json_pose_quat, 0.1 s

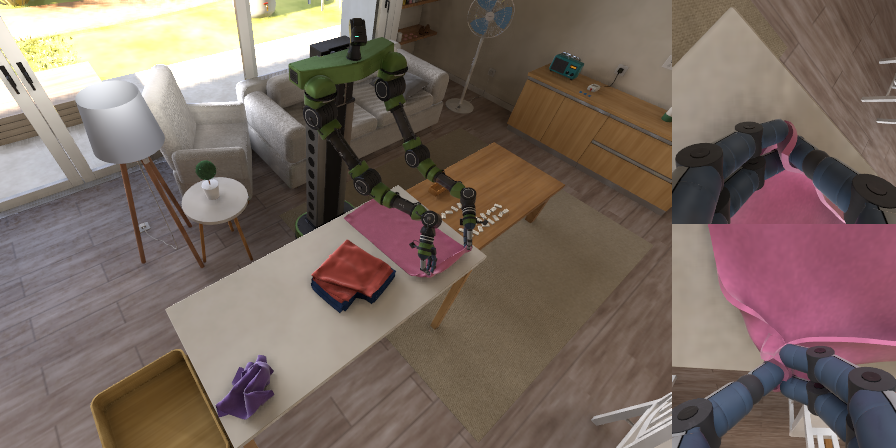R 825 -166 843, 42 3 -91, -17 99 -4, 0, tips 0 -9 145, 12 6 146, -12 4 145. L 844 98 837, 52 -30 -80, 45 -70 56, 0, tips 0 8 146, 12 -6 148, -12 -3 148. Base. Camera 1224 -1103 2140, -49 45 -75, 63 78 5
{"right": {"position": [0.825, -0.166, 0.843], "rotation": [0.215, -0.085, 0.973, -0.002], "gripper": 0.000, "thumb": [0.000, -0.009, 0.145], "index": [0.012, 0.006, 0.146], "middle": [-0.012, 0.004, 0.145]}, "left": {"position": [0.844, 0.098, 0.837], "rotation": [0.240, 0.897, 0.308, 0.206], "gripper": 0.000, "thumb": [0.000, 0.008, 0.146], "index": [0.012, -0.006, 0.148], "middle": [-0.012, -0.003, 0.148]}, "base": [0.000, 0.000, 0.000]}

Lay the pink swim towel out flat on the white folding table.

{"right": {"position": [0.833, -0.167, 0.834], "thumb": [0.000, 0.006, 0.138], "index": [0.012, -0.006, 0.141], "middle": [-0.012, -0.005, 0.141]}, "left": {"position": [0.854, 0.098, 0.825], "rotation": [0.238, 0.894, 0.314, 0.212], "thumb": [0.000, -0.010, 0.137], "index": [0.012, 0.008, 0.141], "middle": [-0.012, 0.011, 0.141]}}
